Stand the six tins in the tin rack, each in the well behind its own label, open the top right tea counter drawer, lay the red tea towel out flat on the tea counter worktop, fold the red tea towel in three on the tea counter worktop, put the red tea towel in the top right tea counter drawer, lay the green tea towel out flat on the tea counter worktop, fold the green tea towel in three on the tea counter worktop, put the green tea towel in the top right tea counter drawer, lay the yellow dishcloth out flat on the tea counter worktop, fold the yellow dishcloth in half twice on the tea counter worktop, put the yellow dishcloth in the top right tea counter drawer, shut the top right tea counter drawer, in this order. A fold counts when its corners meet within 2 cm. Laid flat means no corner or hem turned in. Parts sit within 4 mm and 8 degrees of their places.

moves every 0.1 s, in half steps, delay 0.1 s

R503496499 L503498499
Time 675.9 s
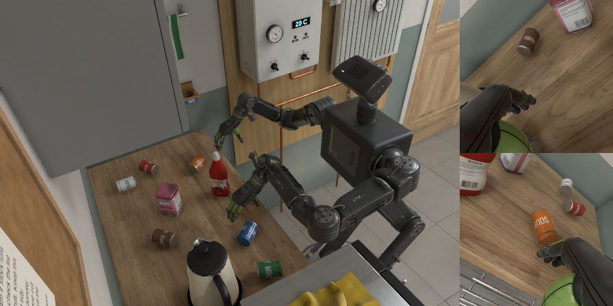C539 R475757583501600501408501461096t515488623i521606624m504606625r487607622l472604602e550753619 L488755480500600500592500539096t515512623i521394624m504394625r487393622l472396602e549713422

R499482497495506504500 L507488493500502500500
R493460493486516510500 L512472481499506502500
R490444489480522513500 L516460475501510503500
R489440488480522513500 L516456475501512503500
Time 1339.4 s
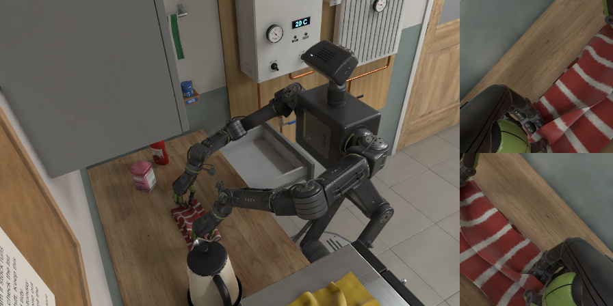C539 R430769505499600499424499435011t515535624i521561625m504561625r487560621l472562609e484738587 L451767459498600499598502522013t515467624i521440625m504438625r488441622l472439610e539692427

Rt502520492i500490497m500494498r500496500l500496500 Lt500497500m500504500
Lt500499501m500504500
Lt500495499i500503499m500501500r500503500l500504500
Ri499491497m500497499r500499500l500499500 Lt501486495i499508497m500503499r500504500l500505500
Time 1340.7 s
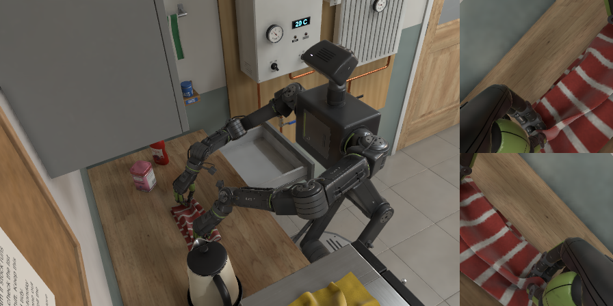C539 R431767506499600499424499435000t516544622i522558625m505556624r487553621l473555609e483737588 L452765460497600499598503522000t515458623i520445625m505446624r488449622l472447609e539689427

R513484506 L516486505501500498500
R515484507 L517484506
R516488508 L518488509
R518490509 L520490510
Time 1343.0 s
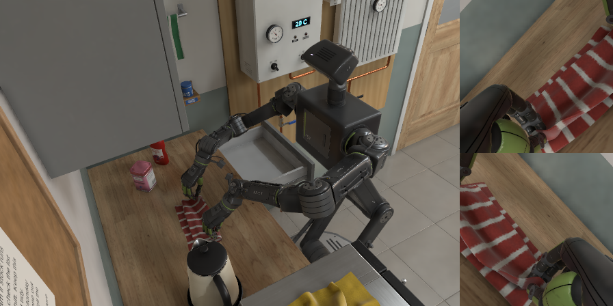C539 R440764510499600499424498435000t516544622i521558625m504555624r487552621l473555609e485738594 L461762464498600500598502522000t515458623i520445625m505446624r488449622l472448609e543688424

R511512502 L512512503
R509516501 L511516502
R504514500 L506516501
R499512497 L499514497
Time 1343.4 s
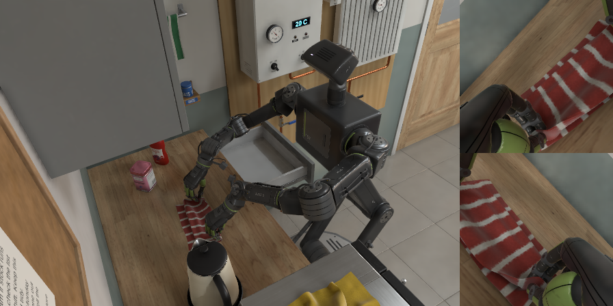C539 R441767510499600499424499435000t516544622i521558625m504555624r487552621l473555609e487740595 L463766464498600500598502522000t515458623i520445625m505446624r488449622l472448609e543690423

R495510497 L495510497
R492508495 L493508496e493500507
R492506495e495496490 L492506495
R492504495 L490504494
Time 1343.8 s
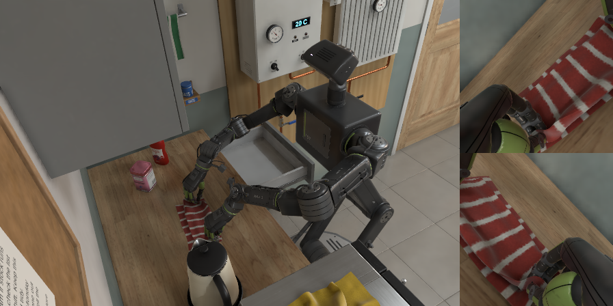C539 R439770509499600499424499435000t516544622i521558625m504555624r487552621l473555609e487740594 L461768463498600500598502522000t515458623i520445625m505446624r488449622l472448609e542690424

R495500497
hold
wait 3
R502500501 L503500499
R502502501 L503502499
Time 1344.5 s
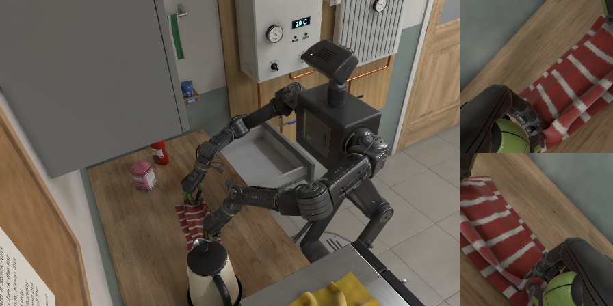C539 R438770508499600499424498435000t516544622i521558625m504555624r487552621l473555609e486740593 L460768463498600500598502522000t515458623i520445625m505446624r488449622l472448609e541691425

hold
hold
R503502499 L503502499
hold
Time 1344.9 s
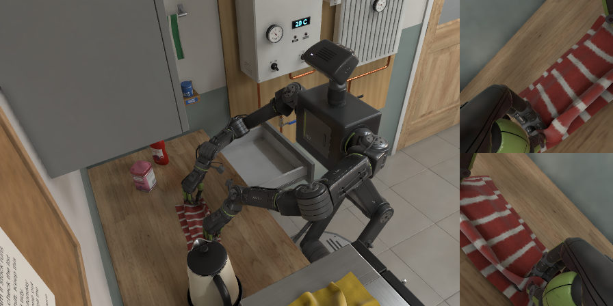C539 R438770508499600499424498435000t516544622i521558625m504555624r487552621l473555609e486740593 L460769463498600500598502522000t515458623i520445625m505446624r488449622l472448609e541691425

hold
hold
R500502500
L502502501
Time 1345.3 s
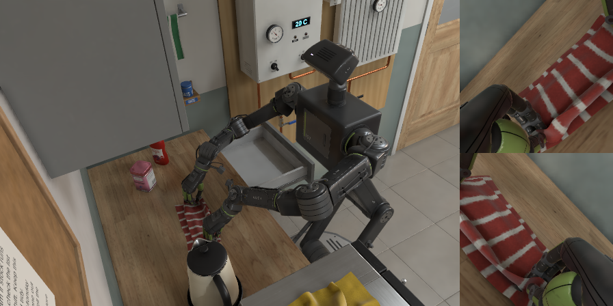C539 R438771508499600499424498435000t516544622i521558625m504555624r487552621l473555609e486740593 L460769463498600500598502522000t515458623i520445625m505446624r488449622l472448609e541691425

hold
L503502499
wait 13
R502498501 L502498501
hold
hold
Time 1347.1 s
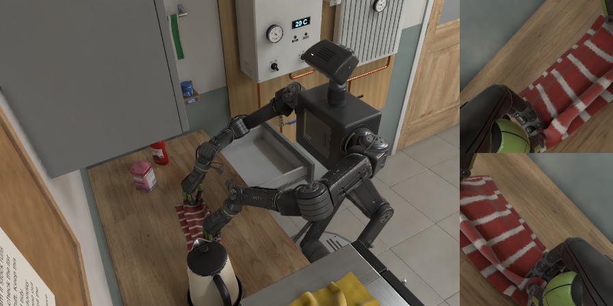C539 R438770508499600499424498435000t516544622i521558625m504555624r487552621l473555609e486740593 L460769463498600500598502522000t515458623i520445625m505446624r488449622l472448609e541691425

hold
R502498501
L503498499
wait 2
R503498499
Rt501512495m500496498r500501500 Lt502484494i500511496m500502499l500499500
Rt500503499i500494499m500499500r500503500l500503500 Lt501493498i500505498m499500500r500497500l500496500
R500500500t499493502i500501500m500504501r500507500l500506500 L500500500t500504501i500498500m499496501r500492500l500493500
R498502499t499491502m500503501r500505500 L498502499t500505501m500497501r500494500
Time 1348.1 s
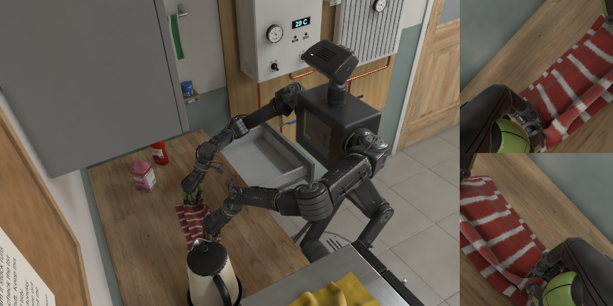C539 R438770508499600499424498435000t516543622i521558625m504555625r487554621l473556609e486740593 L460769463498600500598502522000t515459623i521444625m504445624r488448622l472446609e541691425

R499502497t499486502i500505500m500507501r500507500l500507500 L497502498t500510501i500494500m500493501r500492500l501493500
R499500497t500490502i500503500m500502500r500502500l500503500 L497500498t500506501i500497500m500496501r500498500l500496500
R499500497t499486501i500505500m500507500r500506500l500506500 L496498500t500509500i501492500m500490500r500494500l500493500
R498498496t499491501i500501500m500504500r500502500l500502500 L496498500t500504500i501495500m500494500r500498500l500498500
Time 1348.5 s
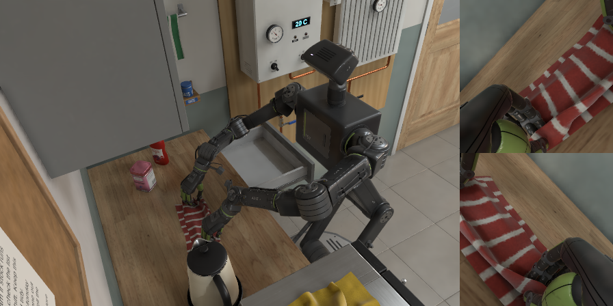C539 R438771508499600499424499435014t516532624i521562625m504560625r487561621l473563609e486740592 L459769462498600500598502522011t515467624i521440625m504440625r488440622l472438609e541691425

R498500496t499488500i500505500m500507500r500506500l500506500 L497500498t500508500i500493500m500489500r500494500l500494500
R498500496t500492500i500502500m500502500r500503500l500502500 L497498498t500503500i500498500l500497500
R499498497t500490500i500506500m500505500r500506500l500506500 L497498498t500504500i500496500m500491500r500494500l500494500
R499498497i500504500m500503500l500504500 L496498500i500496501m500494501
